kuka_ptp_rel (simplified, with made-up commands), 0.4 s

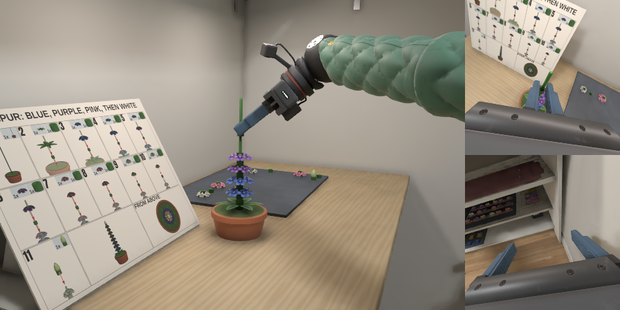R joints -35 -1 1 142 1 -50 -1, 454 -242 565, 84 0 -54, 0 -100 0, 110. L joints 97 59 -90 107 48 -79 -105, 887 398 977, 71 29 -64, 39 -92 0, 13. Torso joints 480. Base. Camera 492 1173 1082, 46 -87 -18, -88 -47 1

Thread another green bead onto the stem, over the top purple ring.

L: PTP_REL {A1 -1.85, A2 0.23, A3 -0.48, A4 0.41, A5 -1.80, A6 1.09, A7 1.34}
L: GRIP(9.7)
